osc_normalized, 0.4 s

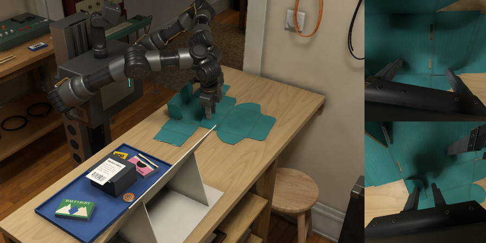R 601 50 895, -2 14 -99, -14 98 14, 32. L 526 186 865, 5 -1 -100, 10 100 0, 110. Base. Camera 1380 -1246 1879, -48 67 -56, 82 57 -1

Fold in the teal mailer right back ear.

[0.027, -0.224, 0.150, 0.000, 0.000, 0.000, 0.33, 0.000, 0.000, 0.000, 0.000, 0.000, 0.000, -1.00, 0.000, 0.000, 0.000]
